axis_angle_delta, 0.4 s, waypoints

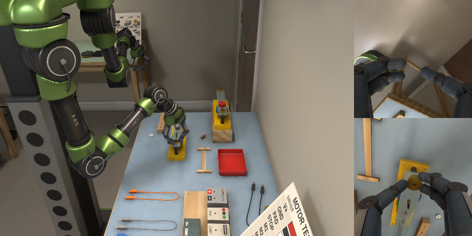R 376 67 98, -1 0 -100, -95 -31 1, 17, tips 0 -17 145, 12 17 146, -12 17 147. L 100 759 142, 0 0 -100, 85 53 0, 22, tips 0 20 130, 12 -19 130, -12 -19 131. Base. Camera 499 -1005 851, -9 85 -51, 100 7 -5

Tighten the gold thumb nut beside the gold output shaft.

right position: 0.0 -0.1 0.0; rotation: -0.02 -0.01 -1.00 18.7; gripper: 0.2; thumb: 0.0 0.8 -0.3; index: 0.0 -0.6 -0.2; middle: 0.0 -0.7 -0.2
left position: 0.0 0.0 0.0; gripper: 2.2; thumb: 0.0 0.0 0.0; index: 0.0 0.0 0.0; middle: 0.0 0.0 0.0
base: 0.0 0.0 0.0
